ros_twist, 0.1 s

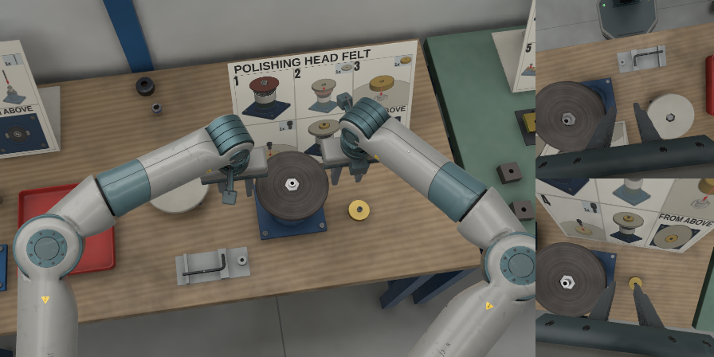R 620 -362 164, 1 0 -100, -1 -100 0, 40. L 621 -122 164, 1 0 -100, 1 100 0, 39. Base. Camera 185 -130 1313, 37 -5 -93, -14 -99 0

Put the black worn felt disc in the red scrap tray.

right_twist: {linear: {x: 0.001, y: 0.041, z: -0.005}, angular: {x: 0.00, y: 0.00, z: 0.00}}
right_gripper: {position: 0.040}
left_twist: {linear: {x: -0.002, y: -0.036, z: -0.009}, angular: {x: 0.00, y: 0.00, z: 0.00}}
left_gripper: {position: 0.039}
cmd_vel: {linear: {x: 0.000, y: 0.000}, angular: {z: 0.00}}
